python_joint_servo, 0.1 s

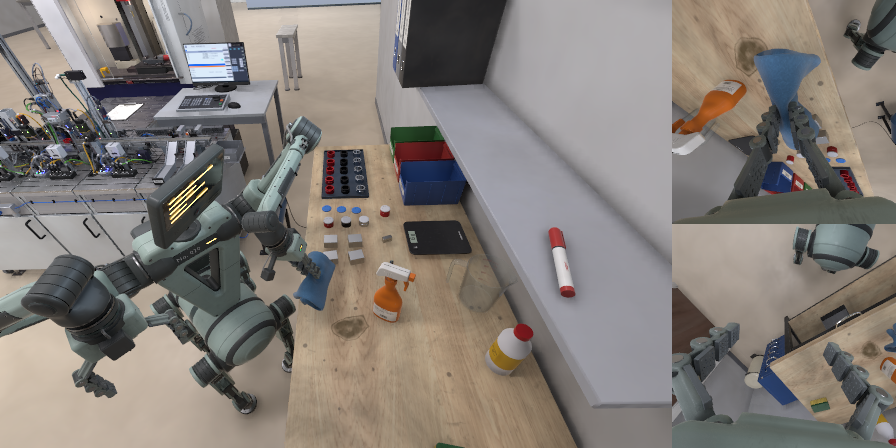R joints 142 41 -102 85 -52 115 -132, 467 -215 277, 0 0 -100, 0 100 0, 116. L joints 152 30 -122 108 -58 96 -3, 455 177 166, 15 36 -92, -86 -41 -30, 14. Torso joints 293. Camera 879 -119 826, -53 50 -69, 71 71 -4
right.servo_j([2.473, 0.715, -1.785, 1.476, -0.910, 2.010, -2.303])
right.gripper.move(0.116)
left.servo_j([2.649, 0.521, -2.136, 1.894, -1.011, 1.680, -0.049])
left.gripper.move(0.014)
torso.move(0.293)

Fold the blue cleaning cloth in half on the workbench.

right.servo_j([2.473, 0.714, -1.785, 1.477, -0.910, 2.009, -2.302])
left.servo_j([2.619, 0.499, -2.130, 1.970, -1.024, 1.642, 0.210])
left.gripper.move(0.007)
